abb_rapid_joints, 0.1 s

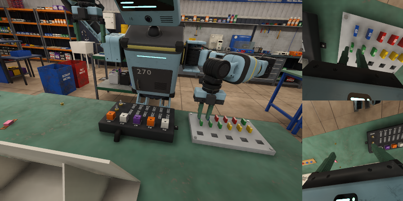R joints 20 136 43 114 -37 92 -133, 350 -253 335, 0 0 -100, 0 100 0, 110. L joints 118 62 -87 121 -89 92 -122, 438 286 63, 0 0 -100, 0 100 0, 24. Torso joints 380. Base. Camera 969 126 371, -89 -12 -44, -17 98 6
T_ROB_R: MoveAbsJ [20.1,136.4,43.3,114.3,-37.0,91.7,-132.6], vmax, fine, tool0;
T_ROB_R: g_MoveTo 110.0;
T_ROB_L: MoveAbsJ [118.4,62.0,-87.3,120.5,-89.3,92.0,-121.6], vmax, fine, tool0;
T_ROB_L: g_MoveTo 23.8;
Set_torso [380.2];
Set_base [0.0,0.0,0.0];

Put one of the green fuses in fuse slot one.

T_ROB_L: MoveAbsJ [118.2,62.0,-87.4,120.5,-89.4,91.8,-121.5], vmax, fine, tool0;
Set_base [-0.2,0.2,0.0];
